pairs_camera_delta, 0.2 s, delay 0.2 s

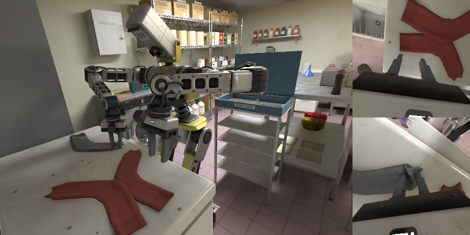R -295 129 869, 1 94 34, 100 -1 -1, 27. L -55 112 528, -5 97 22, -73 -19 66, 45. Base. Camera 1266, -6 -94 -34

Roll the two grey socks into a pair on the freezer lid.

R: position x=-4 y=+3 z=+1 rotation rx=+0.2 ry=+0.1 rz=-0.3 grip=-9 | L: position x=+0 y=+0 z=+0 | base forward=+0 left=+0 turn_left=+0.0
